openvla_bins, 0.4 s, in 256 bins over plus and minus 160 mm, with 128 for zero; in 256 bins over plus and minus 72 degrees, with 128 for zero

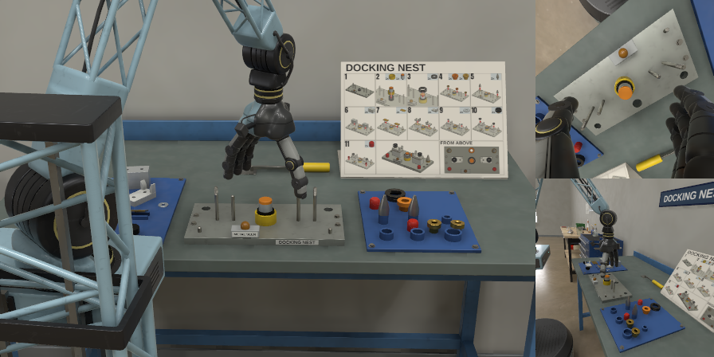R -1 -4 1596, -1 90 43, -78 -28 57, 151, tips 0 -88 176, 30 86 178, 0 86 178, -30 85 178. Base. Camera 750, -1 -92 -40

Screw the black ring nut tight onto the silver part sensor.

185 111 147 127 128 127 203 128 136 128 128 117 128 128 116 128 128 116 128 128 128 128
